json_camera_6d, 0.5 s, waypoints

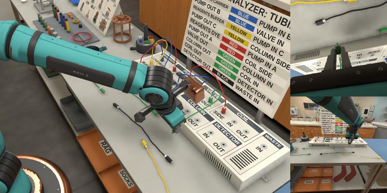R 99 100 914, 31 58 75, -52 -55 65, 14. Camera 769, 0 -76 -65
{"arm": {"position": [0.099, 0.100, 0.914], "rotation": [-0.793, 0.594, -0.133, -0.524, -0.555, 0.646], "gripper": 0.014}}

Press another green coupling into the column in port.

{"arm": {"position": [0.103, 0.050, 0.932], "rotation": [-0.811, 0.519, 0.269, -0.158, -0.638, 0.754], "gripper": 0.000}}
